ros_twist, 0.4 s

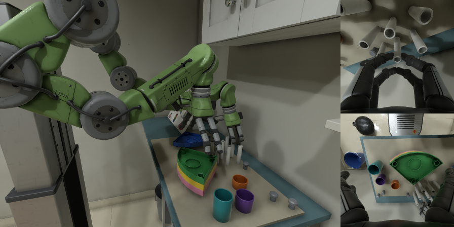R 371 -118 227, 0 0 -100, 0 100 0, 126, tips 18 -101 127, 18 102 129, -18 102 129, -18 -102 129. L 654 45 112, 28 -13 -95, 43 90 0, 10, tips 18 13 145, 18 -13 145, -18 -6 142, -18 3 142. Base. Camera 147 -586 478, 25 92 -29, 96 -26 0

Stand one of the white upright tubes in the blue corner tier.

right_twist: {linear: {x: 0.000, y: 0.000, z: 0.000}, angular: {x: 0.00, y: 0.00, z: 0.00}}
right_gripper: {position: 0.126}
right_thumb: {thumb_x: 0.000, thumb_y: 0.000, thumb_z: 0.000}
right_index: {index_x: 0.000, index_y: 0.000, index_z: 0.000}
right_middle: {middle_x: 0.000, middle_y: 0.000, middle_z: 0.000}
right_ring: {ring_x: 0.000, ring_y: 0.000, ring_z: 0.000}
left_twist: {linear: {x: -0.028, y: 0.036, z: 0.130}, angular: {x: 0.00, y: 0.00, z: 0.18}}
left_gripper: {position: 0.000}
left_thumb: {thumb_x: 0.000, thumb_y: 0.000, thumb_z: 0.000}
left_index: {index_x: 0.000, index_y: 0.002, index_z: -0.001}
left_middle: {middle_x: 0.000, middle_y: 0.000, middle_z: 0.000}
left_ring: {ring_x: 0.000, ring_y: 0.000, ring_z: 0.000}
cmd_vel: {linear: {x: 0.000, y: 0.000}, angular: {z: 0.000}}
